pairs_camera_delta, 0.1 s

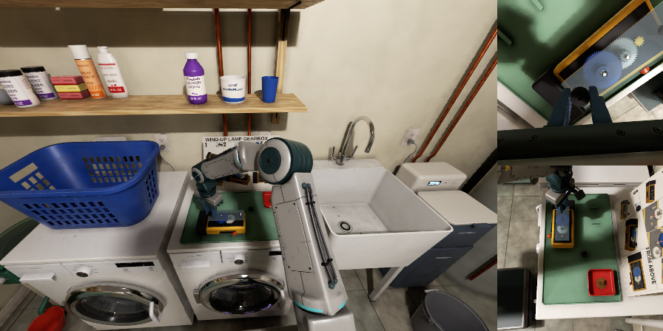R -160 204 795, 0 82 57, 84 31 -45, 24. Base. Camera 715, 0 -82 -57

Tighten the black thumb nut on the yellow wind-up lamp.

position x=+0 y=-1 z=+0 rotation rx=+0.0 ry=+25.5 rz=+17.7 grip=-10
